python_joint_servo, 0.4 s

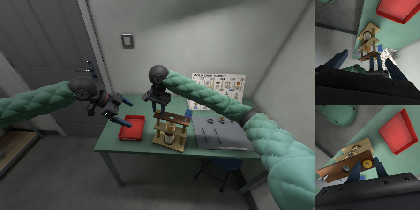R joints 62 33 -58 122 76 -114 116, 622 -70 248, -1 0 -100, 59 80 0, 39. L joints 73 57 -72 136 90 -58 -19, 559 71 304, 9 -65 -75, 99 -3 15, 109. Torso joints 680. Base. Camera 148 -8 689, 76 -9 -64, -12 -99 0
right.servo_j([1.074, 0.585, -1.018, 2.132, 1.335, -1.994, 2.017])
right.gripper.move(0.039)
left.servo_j([1.283, 0.999, -1.258, 2.373, 1.570, -1.009, -0.326])
left.gripper.move(0.109)
torso.move(0.680)
base.move(0.000, 0.000, 0.000)

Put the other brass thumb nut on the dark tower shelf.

right.servo_j([1.138, 0.600, -1.051, 2.133, 1.391, -1.972, 2.039])
left.servo_j([1.282, 0.999, -1.259, 2.373, 1.569, -1.008, -0.327])
